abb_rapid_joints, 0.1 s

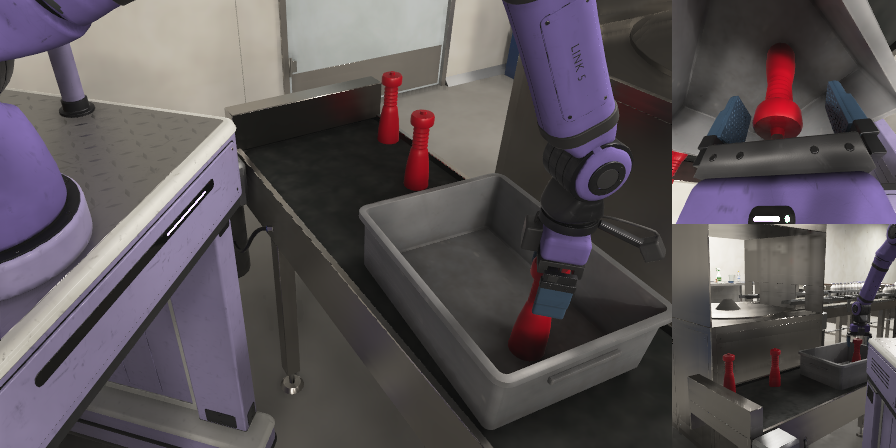R joints -23 61 2 92 -5 27 29, 823 209 146, 0 0 -100, 0 -100 0, 94. Camera 698 -404 654, -22 77 -60, 96 28 0
MoveAbsJ [-23.5,60.5,2.5,92.2,-4.6,27.4,28.7], vmax, fine, tool0;
g_MoveTo 94.0;

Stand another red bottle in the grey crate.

MoveAbsJ [-23.5,58.8,2.5,93.0,-4.5,28.3,28.6], vmax, fine, tool0;
